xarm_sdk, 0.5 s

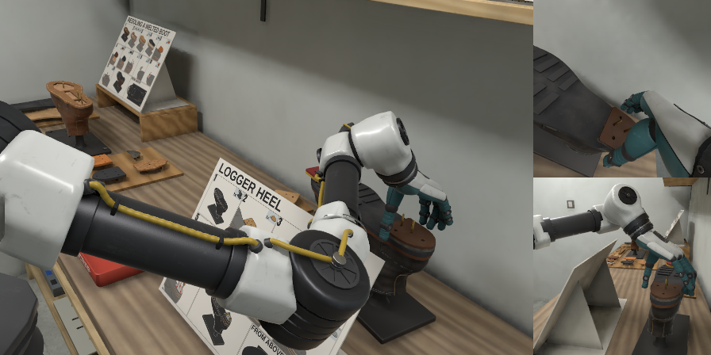R 433 -669 202, 1 -2 -100, 55 -83 3, 86, tips 15 -5 125, 21 95 125, 4 96 125, -12 107 122, -28 104 102. Base. Camera -335 -454 658, 90 5 -44, 8 -100 4
arm.set_servo_cartesian([432.8, -668.9, 202.2, 178.5, 0.0, 33.4])
arm.set_gripper_position(762)
arm.move_thumb(14.8, -5.5, 124.7)
arm.move_index(21.0, 95.3, 125.3)
arm.move_middle(3.6, 95.9, 125.1)
arm.move_ring(-12.4, 106.5, 121.7)
arm.move_little(-27.9, 104.2, 102.3)
base.move(0.0, 0.0, 0.0)

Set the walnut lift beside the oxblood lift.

arm.set_servo_cartesian([433.7, -669.2, 201.0, 179.0, -0.3, 33.4])
arm.set_gripper_position(749)
arm.move_thumb(13.7, -4.5, 124.7)
arm.move_index(21.0, 92.4, 125.8)
arm.move_middle(3.6, 92.9, 125.1)
arm.move_ring(-12.3, 106.5, 121.7)
arm.move_little(-27.8, 104.3, 102.4)
